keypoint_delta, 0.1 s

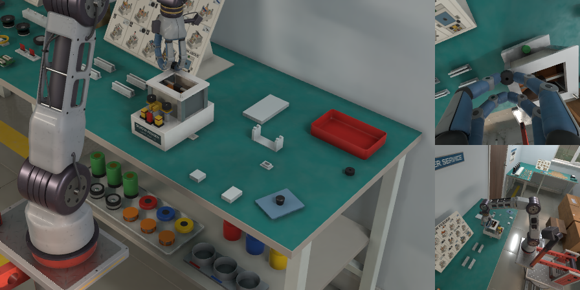R -113 947 1648, -6 100 -4, 48 0 -87, 17, tips 18 -17 146, 18 16 146, -18 5 141, -18 -5 142. Base. Camera 1100, 1 59 80, 100 -2 0

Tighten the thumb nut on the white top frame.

R500499501509500491488500514t500526487i500464479m500477486r500523486 B500500500
